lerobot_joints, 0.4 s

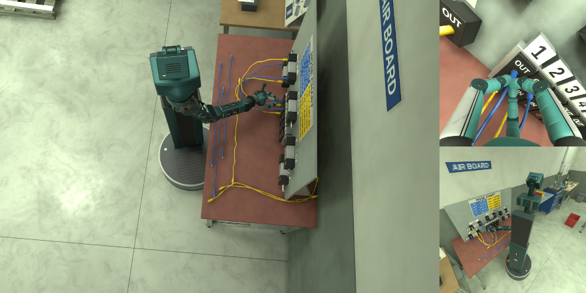R joints -102 17 59 63 -21 25, -25 591 112, 18 92 -33, 97 -12 19, 0, tips 0 -11 152, 1 0 147, -9 5 152. Torso joints 801. Base. Camera 805 -21 2122, -29 9 -95, 22 98 3
{"j1.pos": -101.8, "j2.pos": 17.2, "j3.pos": 58.8, "j4.pos": 63.0, "j5.pos": -20.7, "j6.pos": 24.9, "grip.pos": 0, "thumb_x.pos": 0.0, "thumb_y.pos": -11.3, "thumb_z.pos": 151.7, "index_x.pos": 0.7, "index_y.pos": 0.4, "index_z.pos": 146.6, "middle_x.pos": -9.3, "middle_y.pos": 5.3, "middle_z.pos": 151.6, "t1.pos": 800.7, "forward.pos": 0.0, "left.pos": 0.0, "turn_left.pos": 0.0}

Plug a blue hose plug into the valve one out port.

{"j1.pos": -102.6, "j2.pos": 13.2, "j3.pos": 67.6, "j4.pos": 52.5, "j5.pos": -22.6, "j6.pos": 36.2, "grip.pos": 11, "thumb_x.pos": 0.0, "thumb_y.pos": -16.8, "thumb_z.pos": 152.8, "index_x.pos": 15.1, "index_y.pos": 8.4, "index_z.pos": 152.4, "middle_x.pos": -14.5, "middle_y.pos": 8.5, "middle_z.pos": 152.7, "t1.pos": 800.7, "forward.pos": 0.1, "left.pos": 0.0, "turn_left.pos": 0.0}
